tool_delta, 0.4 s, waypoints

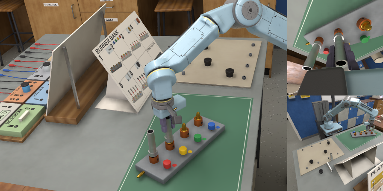R -13 748 1022, 0 100 0, 81 0 59, 21. Base. Camera 860, -6 52 85, 99 11 0

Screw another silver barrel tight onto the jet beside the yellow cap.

R503501501500500536492 B500500500
